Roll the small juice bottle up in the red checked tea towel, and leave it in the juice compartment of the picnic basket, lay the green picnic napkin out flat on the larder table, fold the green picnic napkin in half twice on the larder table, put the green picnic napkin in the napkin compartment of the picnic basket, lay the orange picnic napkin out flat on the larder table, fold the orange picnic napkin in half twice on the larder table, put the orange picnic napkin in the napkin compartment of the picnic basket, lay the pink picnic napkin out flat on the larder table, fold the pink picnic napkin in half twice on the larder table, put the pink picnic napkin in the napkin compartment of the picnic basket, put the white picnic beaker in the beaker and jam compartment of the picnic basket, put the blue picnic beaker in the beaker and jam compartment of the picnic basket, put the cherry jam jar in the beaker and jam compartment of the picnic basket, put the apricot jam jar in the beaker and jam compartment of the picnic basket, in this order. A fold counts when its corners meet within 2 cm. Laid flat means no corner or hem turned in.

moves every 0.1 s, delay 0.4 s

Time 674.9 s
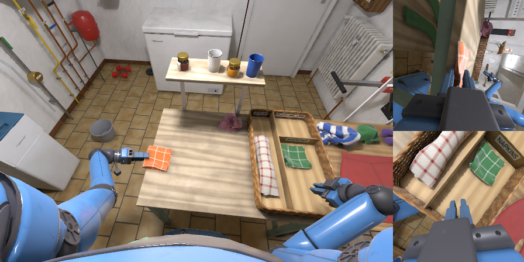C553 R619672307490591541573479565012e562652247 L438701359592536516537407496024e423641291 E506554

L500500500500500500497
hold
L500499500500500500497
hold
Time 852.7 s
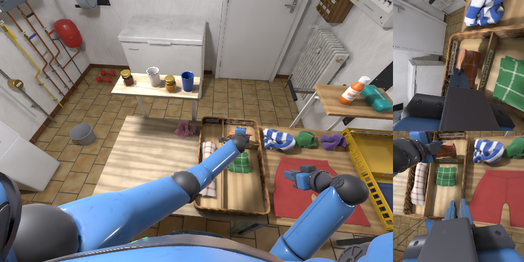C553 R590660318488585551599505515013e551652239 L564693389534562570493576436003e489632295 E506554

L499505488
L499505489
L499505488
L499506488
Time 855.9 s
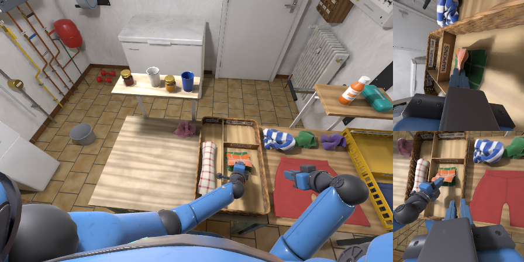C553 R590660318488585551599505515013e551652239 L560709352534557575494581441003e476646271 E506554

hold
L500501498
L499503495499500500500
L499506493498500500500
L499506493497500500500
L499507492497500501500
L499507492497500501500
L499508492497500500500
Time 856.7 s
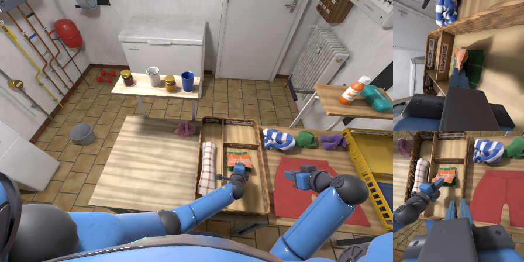C553 R590660318488585551599505515013e551652239 L560710351534558574494580440003e476647271 E506554

L499509492496500500500
L499509493496500500500
L499508493496500501500
L500507494496500501500
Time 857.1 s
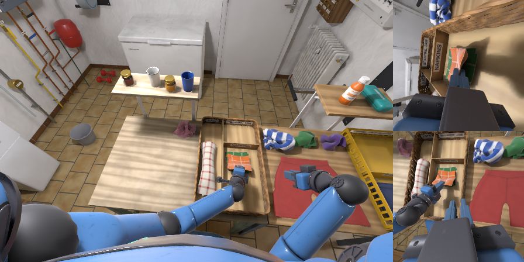C553 R590660318488585551599505515013e551652239 L560714347534562571493577436003e475647270 E506554

L500505496
L500503498499500500500
L500501499499500500500
L500500500
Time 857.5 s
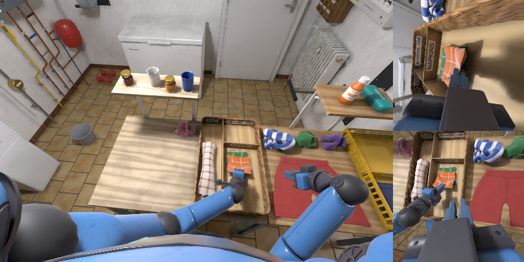C553 R590660318488585551599505515013e551652239 L559717345533566568493573432003e475647270 E506554

hold
hold
L500500500500500500516
hold
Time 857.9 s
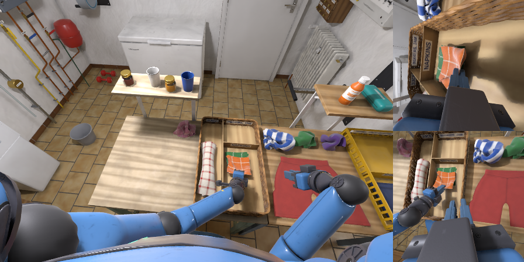C553 R590660318488585551599505515013e551652239 L559718344533567566493572431003e476647270 E506554

hold
hold
hold
hold
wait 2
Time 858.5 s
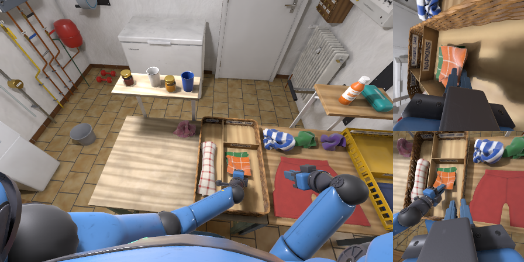C553 R590660318488585551599505515013e551652239 L559718344533567566493572431017e476647270 E506554

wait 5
L499499498
L498498497
L497496496499500500500
L497495495498500500500
L497495495
L496495495499500500500
L496495494498500500500
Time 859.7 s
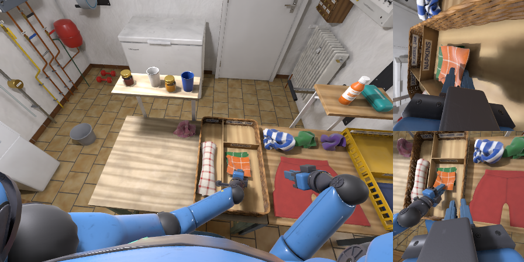C553 R590660318488585551599505515013e551652239 L559718343533567566493572431019e475647270 E506554

L497495494498500500500
L497494495498500500500
L497494495498500501500
L498494496498500500500
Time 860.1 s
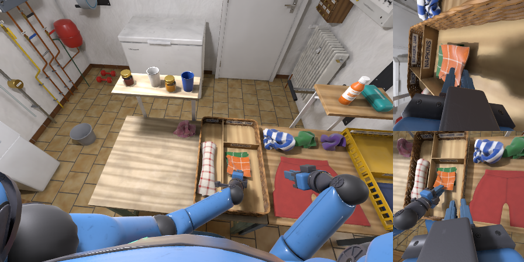C553 R590660318488585551599505515013e551652239 L557716341533569565493570429019e472648268 E506554

L499495496498500500500
L499496497
L499497498499500500500
L499498499499500500500
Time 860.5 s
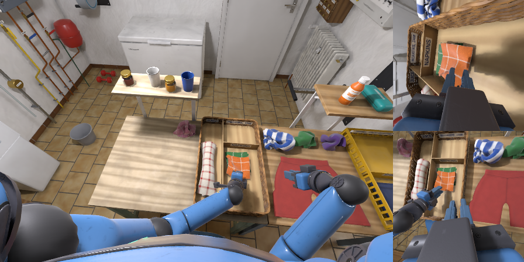C553 R590660318488585551599505515013e551652239 L556713339533571562492568427019e469649266 E506554

hold
hold
L498501501497499502495
L497501502494498503500
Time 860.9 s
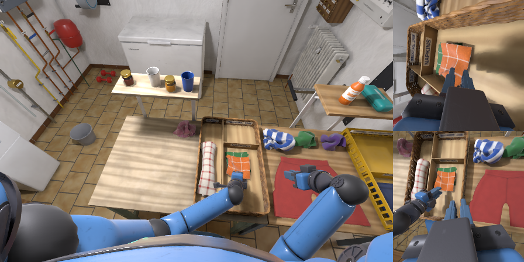C553 R590660318488585551599505515013e551652239 L556712337533572561492566425019e468650265 E506554

L495501504491498505500
L493501505489498507500
L492501506487497508500
L491502505486496509496
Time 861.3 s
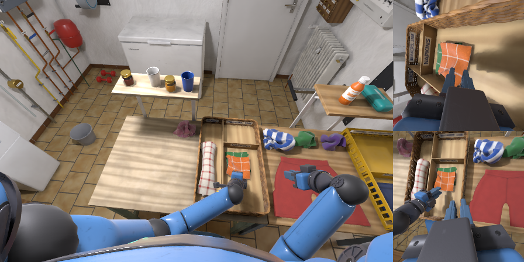C553 R590660318488585551599505515013e551652239 L555712337531574559492564424019e468649266 E506554

L492502506486496509500
L493504506487497508497
L494506506488497506500
L494507506490497505500
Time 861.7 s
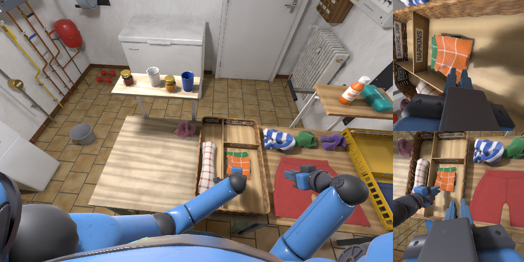C553 R590660318488585551599505515013e551652239 L552712339522585547490550414014e473648270 E506554

L496508506492498505500
L497508505494499504500
L498507503496499502500
L498507501
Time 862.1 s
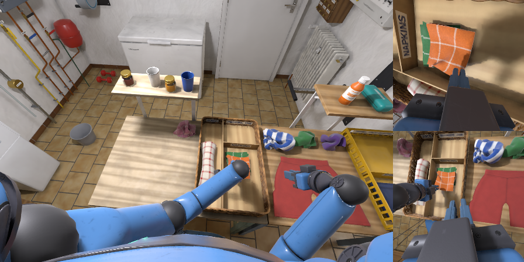C553 R590660318488585551599505515013e551652239 L549715342509595530489531405005e480643279 E506554

L499506500
L500506499
L501506500
L500506500500500500497
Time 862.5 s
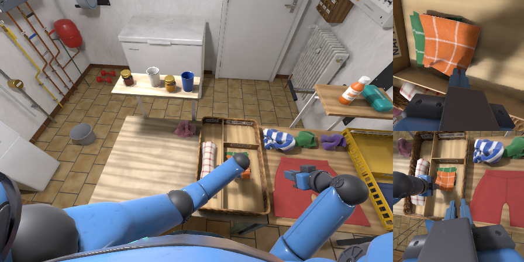C553 R590660318488585551599505515013e551652239 L548718344503598521490521403005e485639285 E506554

L500506500
L500506500
L500504500500500500508
L500502500
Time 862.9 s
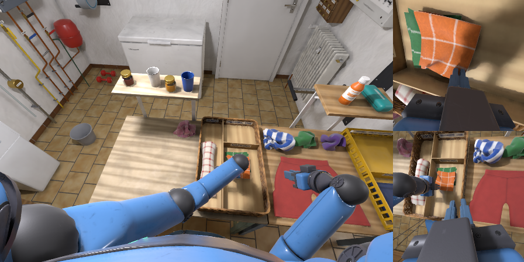C553 R590660318488585551599505515013e551652239 L548721345503598521490521403005e487637286 E506554

L500501500
hold
hold
hold
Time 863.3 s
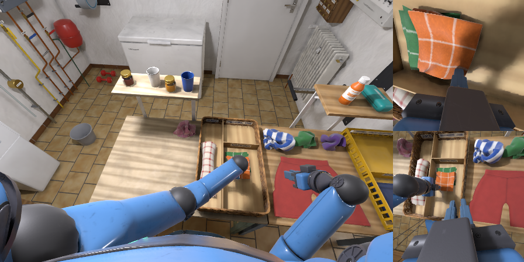C553 R590660318488585551599505515013e551652239 L548724344502598520490521403000e487637286 E506554

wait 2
L499498500
L499497499
L499498498
L499499498
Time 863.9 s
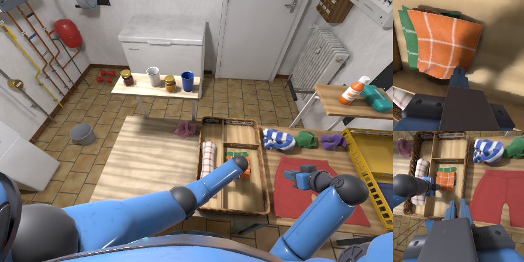C553 R590660318488585551599505515013e551652239 L548724344503598520490521403003e488637286 E506554

L499499497
L500500496
L500500496
L499500496
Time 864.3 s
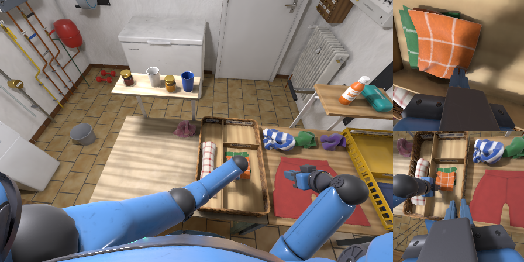C553 R590660318488585551599505515013e551652239 L547723344503598521490521403003e487638286 E506554

hold
hold
hold
hold
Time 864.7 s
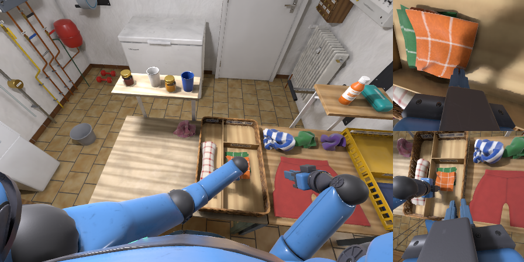C553 R590660318488585551599505515013e551652239 L547723342503598520490521403003e486638285 E506554

L501498500
L501495500
L501494499
L501495498
L501494498
L501493498501501500500
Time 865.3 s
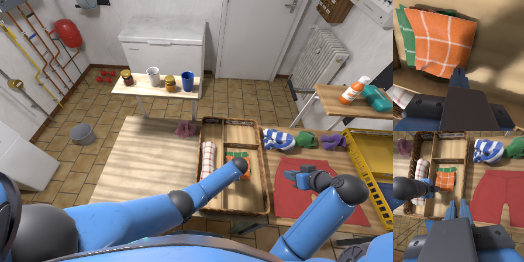C553 R590660318488585551599505515013e551652239 L547723342503598520490521403003e485639284 E506554

L501492497505501498500
L502490495509501495500
L503488494511502494500
L503488494511502494500
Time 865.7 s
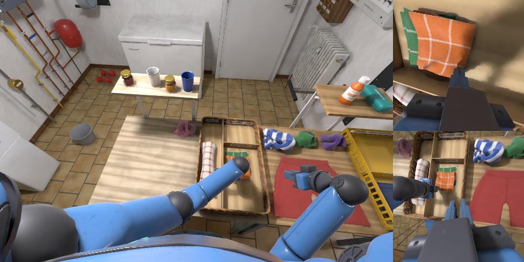C553 R590660318488585551599505515013e551652239 L548720342503598521490521403003e485639283 E506554

L503490495509501495500
L502493496506501496500
L502496498503501498500
hold
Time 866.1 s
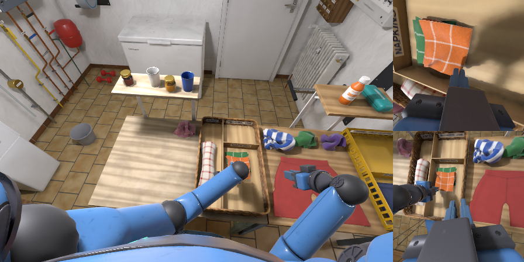C553 R590660318488585551599505515013e551652239 L548716340509594532490532406003e479644276 E506554

hold
hold
L499498500501499500537
L499496500501498500500
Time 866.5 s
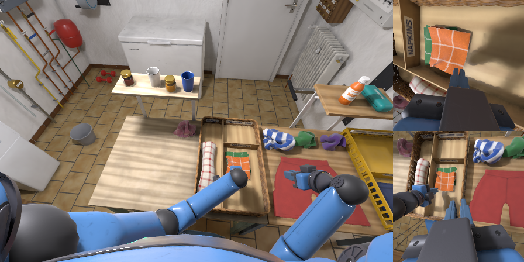C553 R590660318488585551599505515013e551652239 L550712338515590540490542410003e474647272 E506554

L498491501501496500500
L497484502501493499500
L495477502502489498500
L493473503502487497500
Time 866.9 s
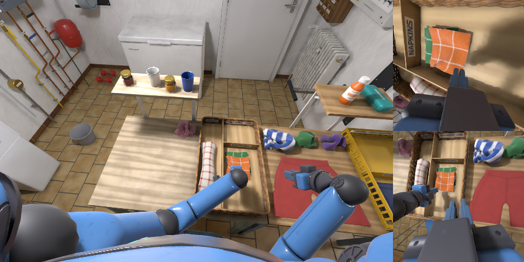C553 R590660318488585551599505515013e551652239 L550712338515590541491543410003e474647271 E506554

L489474505501487496500
L484478507500487494500
L479485509498488491500
L476491511496489488500
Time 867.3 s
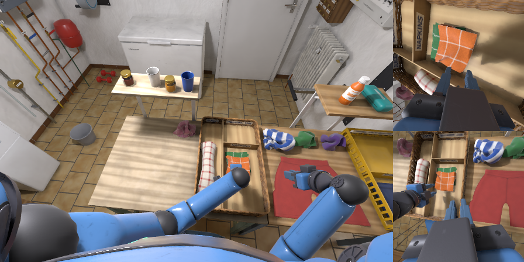C553 R590660318488585551599505515013e551652239 L548706339512589544501544410040e473647271 E506554

L475493512496489487500
L475494512496490487500
L476495512495490487500
L476495512495490487500
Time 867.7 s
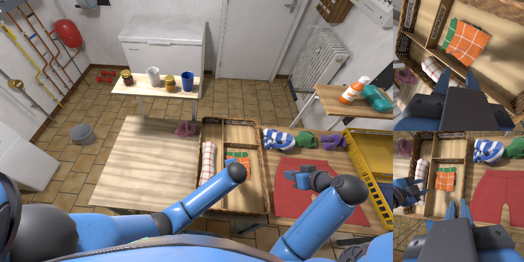C553 R590660318488585551599505515013e551652239 L540695342513588545526541413040e466649269 E506554

L476494512496490487500
L474494513496490486500
L473495513496490487500
L474494513497490488500
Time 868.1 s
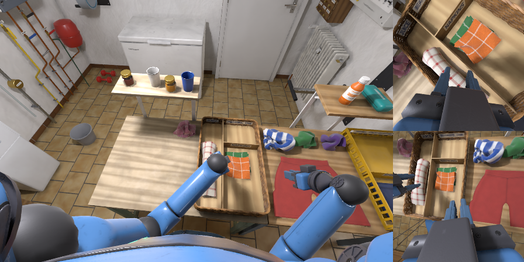C553 R591660318488585551599505515013e551652239 L530693347523588542545529415040e460651267 E506554

L474496514498489489500
L474499517500488490500
L474503520503486493500
L474506522505485495500
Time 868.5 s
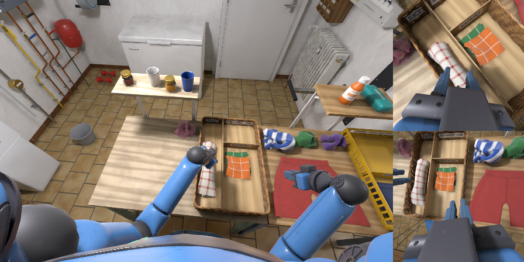C553 R590660318488585551599505515013e551652239 L519691353534585540562512422040e454652264 E506554

L474507522506484496500
L473508522506484497500
L473508522506484497500
L472508522507484497500
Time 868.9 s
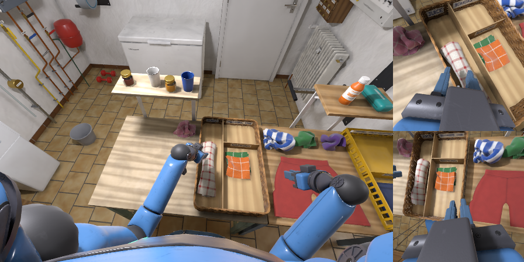C553 R590660318488585551599505515013e551652239 L507690361539579547576502435040e450652261 E506554

L472508522507484498500
L475507521506485498500
L480505518505488498500
L485504513503491498500
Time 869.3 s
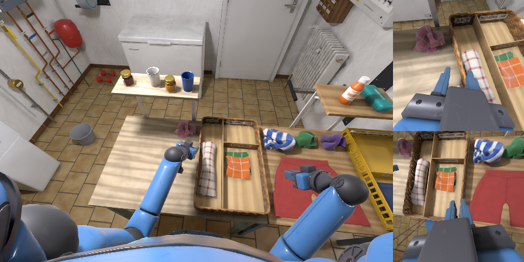C553 R590660318488585551599505515013e551652239 L495694371530572562590501456040e449652260 E506554

L491502508502495499500
L496500503501498500500
hold
L500499500
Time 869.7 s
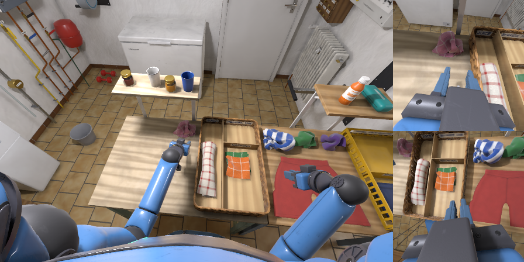C553 R590660318488585551599505515013e551652239 L484697380518566573597500476040e449652261 E506554

hold
hold
L500500501500499500520
L500500502
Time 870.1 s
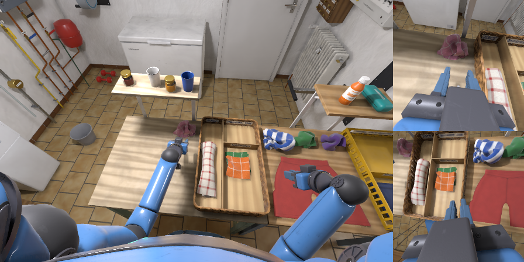C553 R590660318488585551599505515013e551652239 L482698382515564575598500481040e450652262 E506554

L500501505
L501502510
L502504516
L502507520
L502507523
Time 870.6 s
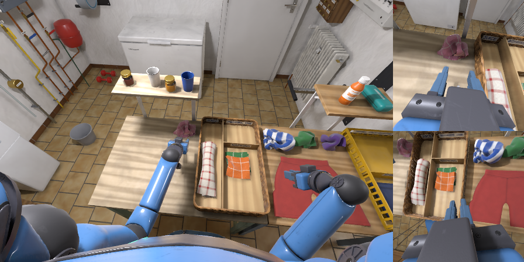C553 R590660318488585551599505515013e551652239 L482698383514564575598500482055e450652262 E506554

L502506523
L502506523
L501507523
L501507522
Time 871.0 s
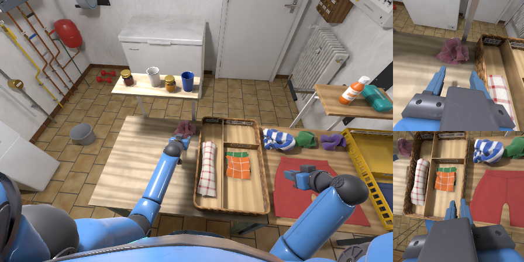C553 R590660318488585551599505515013e551652239 L483700391514564575598500482060e452651269 E506554

L501507520
L501507516
L501507512
L501507510
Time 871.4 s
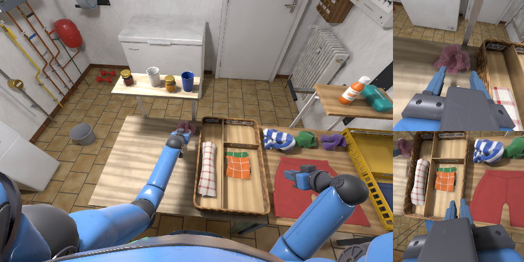C553 R590660318488585551599505515013e551652239 L484704402514564575598500482060e455648283 E506554

L501508509
L502508510
L502508510
L501508509
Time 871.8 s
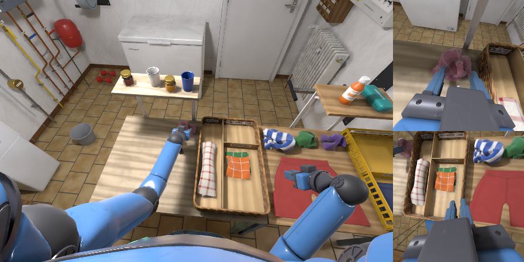C553 R590660318488585551599505515013e551652239 L484707408514564575598500482060e456645289 E506554

L501508509
L501507509
L501506509
L501505507
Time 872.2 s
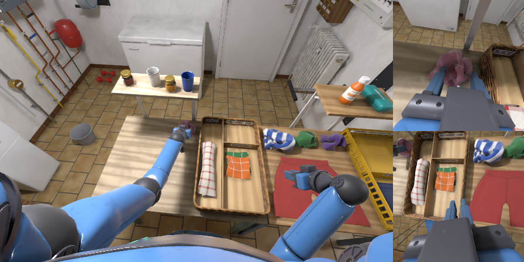C553 R590660318488585551599505515013e551652239 L485711412514564575598500482060e458642296 E506554

L501503504
L501502501
hold
L500500500
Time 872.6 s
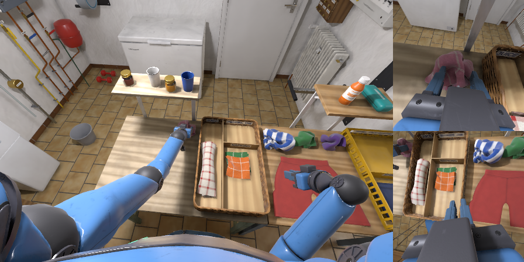C553 R590660318488585551599505515013e551652239 L486714416514564576598500482060e460637304 E506554

hold
hold
L500500500500500500495
hold
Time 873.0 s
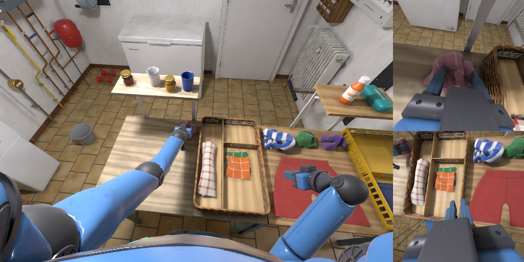C553 R590660318488585551599505515013e551652239 L486715417514564575598500482060e461635307 E506554

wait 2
L500499500500500500495
hold
L500500499500500500495
hold
